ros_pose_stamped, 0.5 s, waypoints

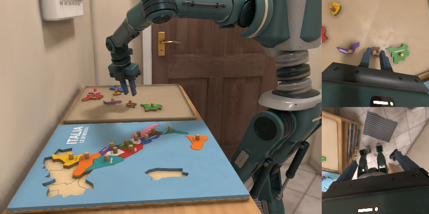R 332 -120 331, 0 0 -100, 0 -100 0, 110. L 366 461 64, 15 -31 -94, -90 -43 0, 26. Base. Camera -607 1014 375, 77 -55 -32, -59 -81 0
right_pose: {position: {x: 0.3315, y: -0.1200, z: 0.3311}, orientation: {x: -1.000, y: 0.000, z: 0.000, w: 0.000}}
right_gripper: {position: 0.1100}
left_pose: {position: {x: 0.3659, y: 0.4607, z: 0.0637}, orientation: {x: 0.832, y: -0.526, z: 0.148, w: 0.092}}
left_gripper: {position: 0.0265}
base: {forward: 0.0000, left: 0.0000, turn_left: 0.000}

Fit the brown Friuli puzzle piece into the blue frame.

right_pose: {position: {x: 0.3314, y: -0.1199, z: 0.3313}, orientation: {x: -1.000, y: 0.000, z: 0.000, w: 0.000}}
left_pose: {position: {x: 0.3659, y: 0.4609, z: 0.0335}, orientation: {x: 0.832, y: -0.526, z: 0.148, w: 0.091}}
base: {forward: -0.0001, left: 0.0000, turn_left: 0.000}
